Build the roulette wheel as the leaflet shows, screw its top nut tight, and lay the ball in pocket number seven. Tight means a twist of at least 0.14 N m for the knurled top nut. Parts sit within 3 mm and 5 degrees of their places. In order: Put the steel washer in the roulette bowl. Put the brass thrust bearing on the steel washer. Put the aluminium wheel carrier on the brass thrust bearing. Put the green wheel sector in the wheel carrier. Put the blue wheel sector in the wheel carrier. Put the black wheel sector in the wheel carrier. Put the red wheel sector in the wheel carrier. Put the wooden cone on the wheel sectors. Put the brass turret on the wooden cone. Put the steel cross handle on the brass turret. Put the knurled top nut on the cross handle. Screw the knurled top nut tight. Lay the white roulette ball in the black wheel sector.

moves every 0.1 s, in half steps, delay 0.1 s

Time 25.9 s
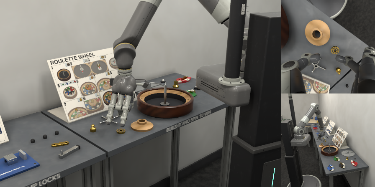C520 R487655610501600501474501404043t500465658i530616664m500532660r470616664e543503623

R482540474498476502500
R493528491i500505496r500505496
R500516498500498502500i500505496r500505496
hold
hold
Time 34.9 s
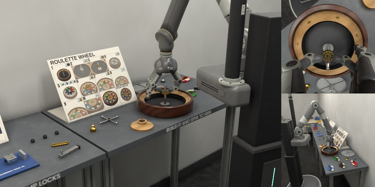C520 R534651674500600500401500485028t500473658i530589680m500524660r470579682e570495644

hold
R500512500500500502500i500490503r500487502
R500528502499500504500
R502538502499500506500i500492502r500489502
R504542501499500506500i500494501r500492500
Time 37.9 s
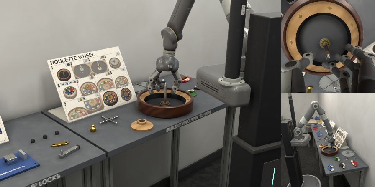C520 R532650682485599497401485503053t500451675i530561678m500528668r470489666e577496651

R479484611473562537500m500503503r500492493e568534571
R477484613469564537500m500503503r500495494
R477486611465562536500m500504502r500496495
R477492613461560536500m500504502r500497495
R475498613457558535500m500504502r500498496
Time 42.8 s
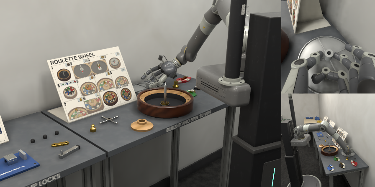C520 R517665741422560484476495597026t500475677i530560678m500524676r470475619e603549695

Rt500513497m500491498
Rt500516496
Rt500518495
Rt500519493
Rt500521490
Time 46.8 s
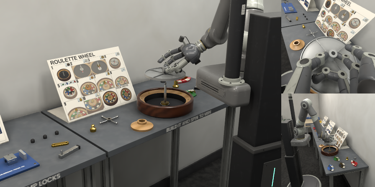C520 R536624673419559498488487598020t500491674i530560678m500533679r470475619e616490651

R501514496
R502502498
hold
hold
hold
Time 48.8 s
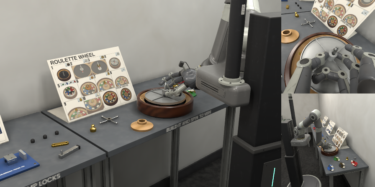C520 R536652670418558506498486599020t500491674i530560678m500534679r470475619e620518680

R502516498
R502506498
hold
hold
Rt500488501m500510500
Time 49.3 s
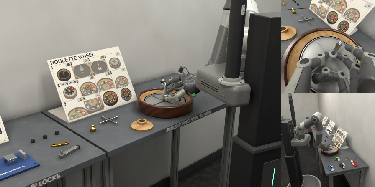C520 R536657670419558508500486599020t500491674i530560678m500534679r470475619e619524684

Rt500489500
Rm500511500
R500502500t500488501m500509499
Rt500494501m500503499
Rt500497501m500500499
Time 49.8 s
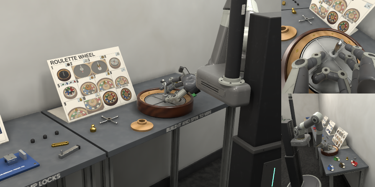C520 R537657670419558508500486599045t500478675i530560678m500546679r470475619e619524683

Rt500500501
hold
Rm500499500
Rt500501500
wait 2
R502484502e506482489
R507468503500500498500e508462474
R522454509497500494500e513436453
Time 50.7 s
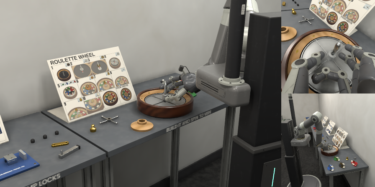C520 R537655670419558508500486599044t500477676i530560678m500545678r470475619e620523683

R537444519495498491500e516416431
R553438526492498489500e515406413
R557434528492496489500
R555440526492496489500
R546448523494498489500
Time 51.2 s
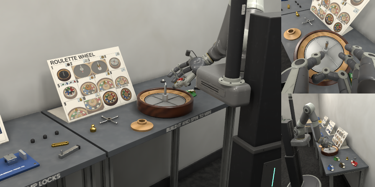C520 R549639676425566503497491600044t500477676i530560678m500545678r470475619e623500663

R531462517495498493500
R518478511495498497500
R509490507498498498500
hold
hold
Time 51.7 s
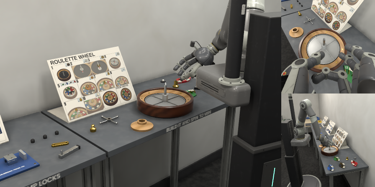C520 R556632679428570500495495600044t500477676i530560678m500545678r470475619e620490650

hold
R503484504498502498500t500486498i500530498m500498493r500512528
R506468511495504495500t500484491i500564479m500490482r500572563
R513472530490512485500t500488484m500490483r500646533
R518484552482520476500t500495485m500490490r500635503
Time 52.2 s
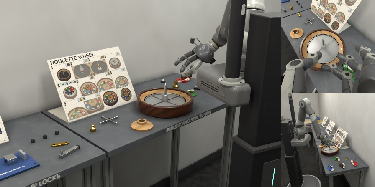C520 R557628681430572500498498600046t500467671i530606670m500536666r470511671e618488646

R522498563479526471500t500502490m500490497
R522516565481530469500m500488499
R522530563483532466500m500488500r500506495
R522538563483534466500t500501500m500495500
R522546561485536466500t500504502m500495500
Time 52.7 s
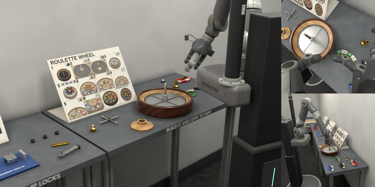C520 R563632698453588501527513596029t500469656i530624657m500521660r470624657e608486644

R521552559488536463500t500511501
R521556559490538463500t500503500m500497499
R519560560494540462500t500505498i500496503m500491496r500495504
R519564560496540462500t500504500i500501500m500499500r500500499
R518566554499536466500r500501499
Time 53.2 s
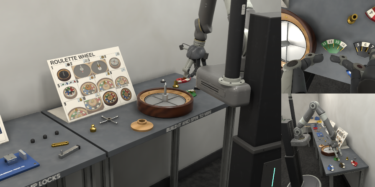C520 R570647715484599502563508577015t500475657i530622658m500513658r470622659e588496656

R517566546500532472500t500504501
R513556530501520480500t500502499i500499501m500497499r500501500
R506540513502508490500t500506497i500495505m500490495r500495505
R502520502t500502500i500499500m500501501r500499500
Ri500501499
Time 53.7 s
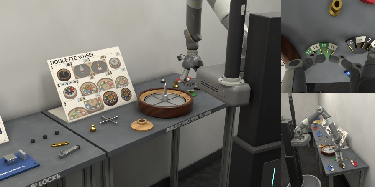C520 R573661723503600502578496563006t500481657i530623659m500510657r470623659e568511664

Ri500504496r500503497
Ri500503497m500503501r500503497
R500502500i500505496r500503497
Rr500503497
R500500500r500503497
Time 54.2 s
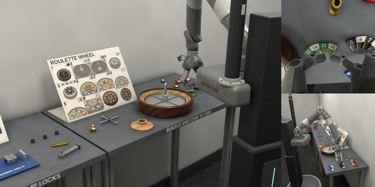C520 R574661723503600503577496563012t500481658i530622660m500516660r470619662e568511664

Ri500503497r500503497
R500504500r500503497
R500514500r500503497
R500522500i500503497
R500528500r500505496
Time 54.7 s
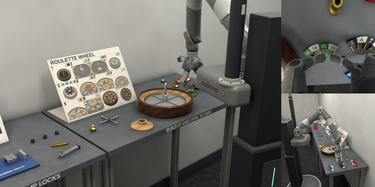C520 R574663723503600503577496563012t500481658i530622659m500516660r470616664e568512665

R500528500
R500520500r500506495
R500512500r500505496
Rr500504496
hold
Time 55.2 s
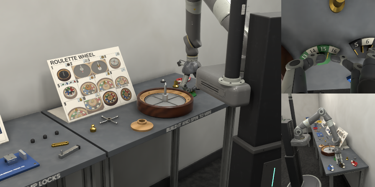C520 R574668723503600502577496563012t500481657i530622659m500516660r470622659e567516668

hold
Rt500504501i500502498m500495500
hold
Rt500504500m500495499
Rt500504500i500503497m500494499
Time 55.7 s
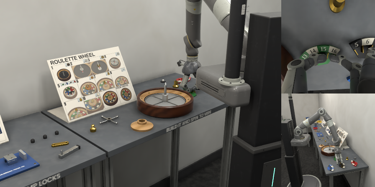C520 R574668723503600503577496563005t500485658i530621660m500513660r470624657e567516668

Rt500504500m500495500
Rm500496500
Rt500504500
Rt500503498i500502498m500493496r500498502
Rt500507494i500499501m500486490r500494505
Rt500511491i500495504m500479485r500493506
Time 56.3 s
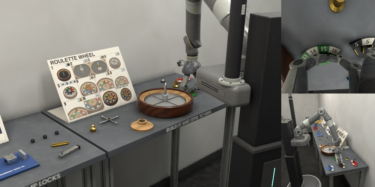C520 R574668723503600503577496563000t500488658i530621661m500509661r470624657e567516668

R500496500i500493505r500492506
R500488500t500512492i500492506r500492506
R500480500i500492505r500492506
R500472500i500492505r500492505
R500468498i500493504m500480486r500492505
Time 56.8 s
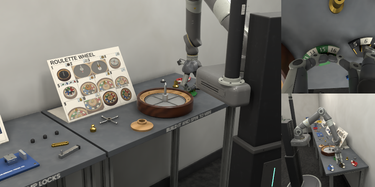C520 R574666723503600503577496563000t500489657i530611668m500507659r470613666e567515667

R500474498i500493504r500492505
R502484500i500493504r500492505
R500492502i500494503r500492504
Ri500496502
Ri500497501r500496502
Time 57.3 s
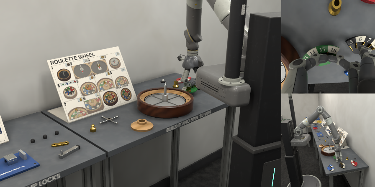C520 R574661723503600503577496563000t500488657i530600674m500507659r470600674e568511664

Ri500497501r500497501
Ri500513493r500513493
Ri500513493r500513493
Ri500513492r500513493
Ri500512491r500512492
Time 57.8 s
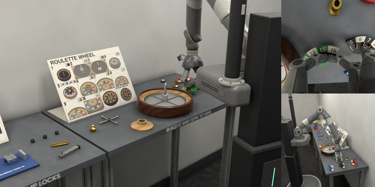C520 R573661723503600503577496563000t500488657i530608670m500507659r470608670e568511664

Ri500512491r500512491
Ri500512491r500510492
Ri500509493r500509493
Rr500507494
Ri500502498
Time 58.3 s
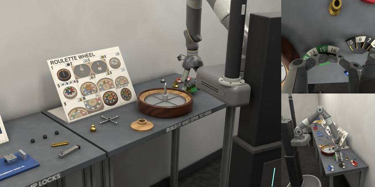C520 R573661723503600503577496563000t500488657i530625657m500507659r470624658e568511664

Ri500503497r500502498
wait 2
R500484500r500502498
R498466498
R490446489500498500500
R477432481500494500500
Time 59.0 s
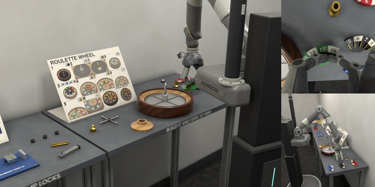C520 R573656723503600503577496563000t500488657i530627655m500507659r470626656e568509662

R456426466500490498500
R438430451500486498500
R426440441500482498500
R419452436498480500500
R417458434498478500500
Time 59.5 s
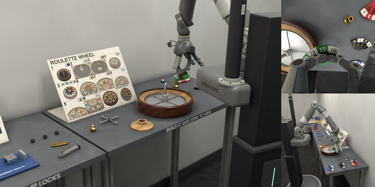C520 R558637711503600504569495573000t500488657i530627655m500507659r470626655e567496644

R417460434498478498500t500513492
R417462434498480498500
R415468432500480500500
R415478432500480500500
R417488434498480500500
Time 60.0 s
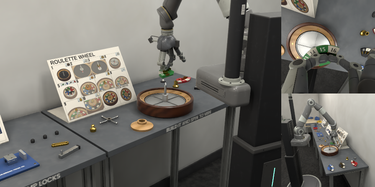C520 R535627692503600505552494585000t500489658i530627655m500507660r470626655e566489627

R427506445498482500500t500512492
R445522458500486500500
R470528476
R488524490498498502500
R498514498
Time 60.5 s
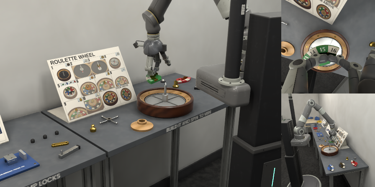C520 R520631681503600505542494591000t500489658i530627655m500507660r470626655e560491622

hold
R500500500500500500500
hold
hold
hold
R502512498498500502500
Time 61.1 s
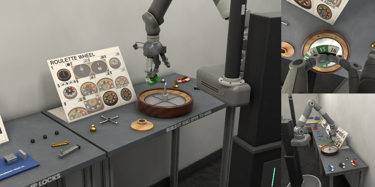C520 R520632681502600505541495591000t500489658i530627655m500507660r470626655e559492623

R500528498499498504500
R500548498499496508500
R500562498498496510500
R502566500498496510500
R502566500497498509500
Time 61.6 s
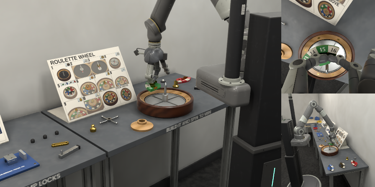C520 R520642680497600503540498592000t500489658i530627655m500507660r470626655e557495629

R502558500499500506500
R502548500499500506500
R502534500
R502520500
R502510500
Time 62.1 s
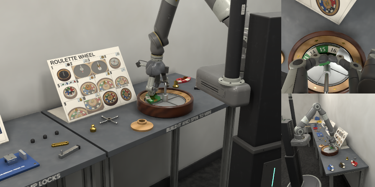C520 R520657680492600502539502592000t500489658i530627655m500507660r470626655e554502640

R504504499500500500500r500504496
R502506500501500494500r500504496
R500506500502500488500r500504496
R496504499502500488500r500501499
R498504498502500490500r500498502
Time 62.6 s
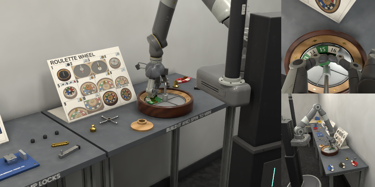C520 R520659680497600503539498592000t500489658i530627655m500507660r470631651e550504637

R500502502503500493500r500497503
Rr500496504
hold
hold
Rt500496500i500499501m500500498r500498502
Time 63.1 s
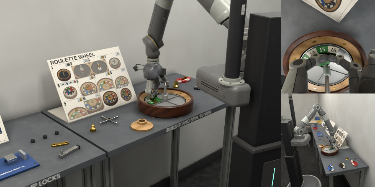C520 R520659680502600505539495592000t500489658i530627655m500507660r470627655e545506633

Rt500492501m500510501
Rt500492501i500499501m500510501
Rt500494500i500499501m500508501r500499501
Rt500497500
Rt500499500
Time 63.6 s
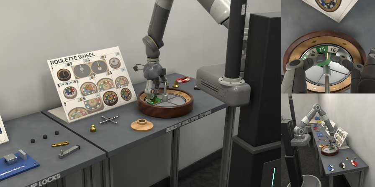C520 R520659680502600505539495592012t500481658i530625657m500517660r470625657e546506633

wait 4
R500482500
R500460500
R506436501
R517420507500502500500
R546420521500504500500
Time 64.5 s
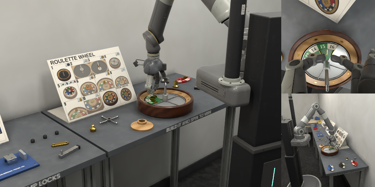C520 R520651680502600505539495592013t500481658i530625657m500517660r470625657e550501630

R580434534498506498500
R600452545498508498500
R609466548500510500500
R611482548500510500500
R611496548500510498500
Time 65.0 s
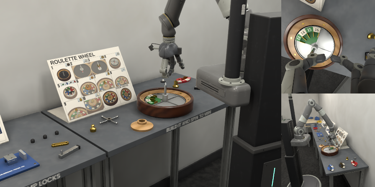C520 R542635690502600505545495589013t500481658i530625657m500517660r470625657e566490629

R611510548500510498500
R611520548500508498500
R610530546500510500500
R608534546500510500500
R606534546500510498500
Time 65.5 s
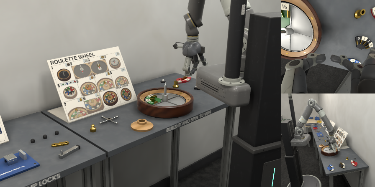C520 R572638703502600504552496585013t500481658i530625657m500517660r470625657e576490641

R606534546500508498500
R606534546502508500500
R608534546502510500500
R606534544500510500500
R599536541500508500500
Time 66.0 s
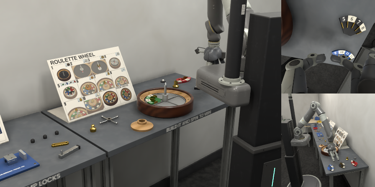C520 R602648715503600503560496580013t500481658i530625657m500517660r470625657e587498658

R586540535502508500500
R567542528502506500500
R539538518
R515530508502502500500
R504516501
